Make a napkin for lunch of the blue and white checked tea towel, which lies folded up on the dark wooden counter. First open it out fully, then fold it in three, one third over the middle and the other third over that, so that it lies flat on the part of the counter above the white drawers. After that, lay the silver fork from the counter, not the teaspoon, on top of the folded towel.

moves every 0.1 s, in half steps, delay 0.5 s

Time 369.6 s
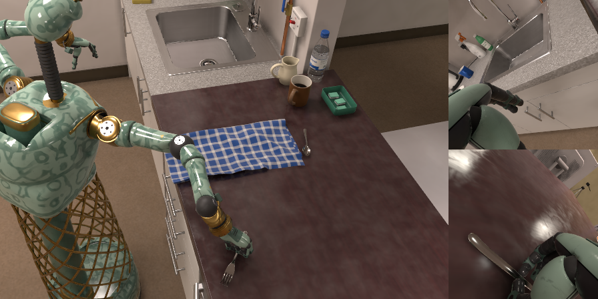C546 R525795431500600500593500462000t515529590i516546592m505536562e482748487 L385770613500600500438500421080t513511603i518411604m503411605e314733593

hold
Rm500500497
hold
hold
R497496498
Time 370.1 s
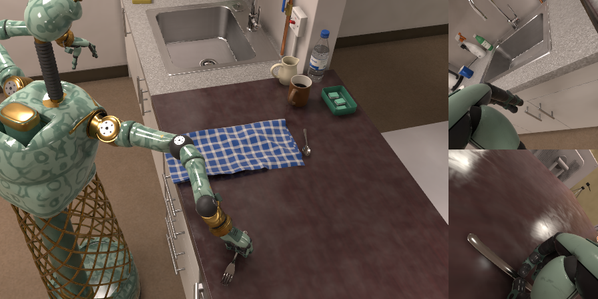C546 R525795431500600500593500462000t514529590i516546591m506536558e482748486 L385770614500600500438500421080t513511603i518411604m503411605e314733593

R497490498
R498486499
R497484501
R496482500i501496498m500501499
R496482500
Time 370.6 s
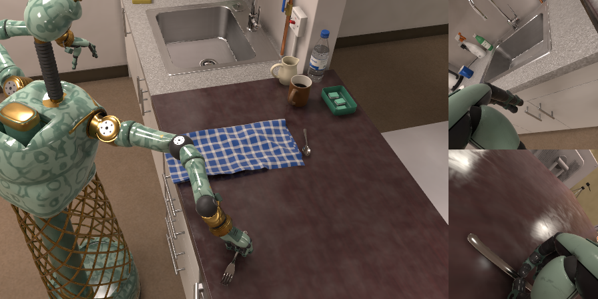C546 R525795431500600500593500462000t514530590i516546592m506536556e482748486 L385770613500600500438500421080t513511603i518411604m503411605e314733593

R496488500
hold
Rt500505498i500495498m500500498
hold
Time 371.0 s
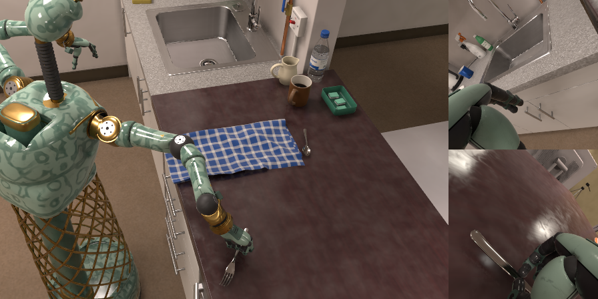C546 R526792431500600500593500462000t514529591i516546592m506537555e482748486 L385770613500600500438500421080t513511603i518411604m503411605e314733593

R498498503500498500500
R499490522500490500500
R499484543498482499500
R501480560500474500500m500500501
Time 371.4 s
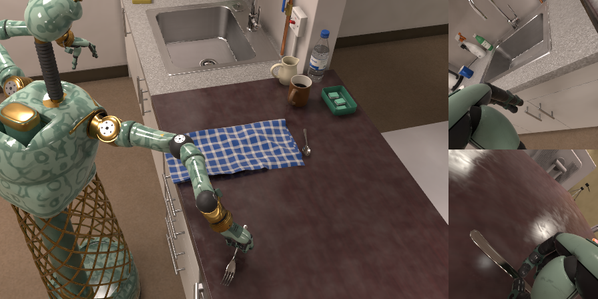C546 R525790431500600500593500462000t514529591i516545592m506537554e482748486 L385770613500600500438500421080t513511603i518411604m503411605e314733593

R500478569500466500500
R501484567500464500500
R499490564502464501500
R498492561502464501500
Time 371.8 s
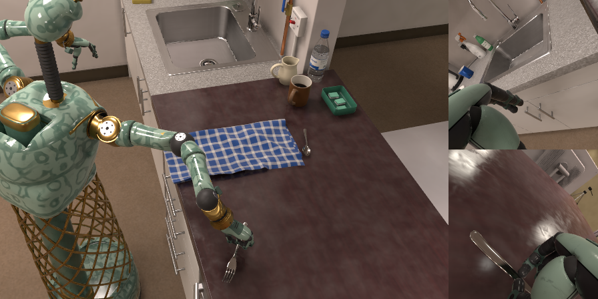C546 R526788436500600500595499469000t514529591i516545592m506537553e483745490 L385770613500600500438500421080t513511603i518411604m503411605e314733593

R499494559502464501500
R499494559502464501500
R498492561500464500500
R500494562500464500500
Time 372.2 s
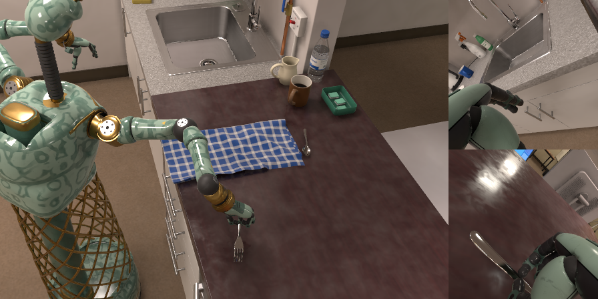C546 R527785451500600500600500495000t514529591i516545592m506537554e484741499 L385770614500600500438500421080t513511603i518411604m503411605e314733593

R498494561500464500500
R498492561502464501500
R499492559502464501500e494486519
R496494557502464501500
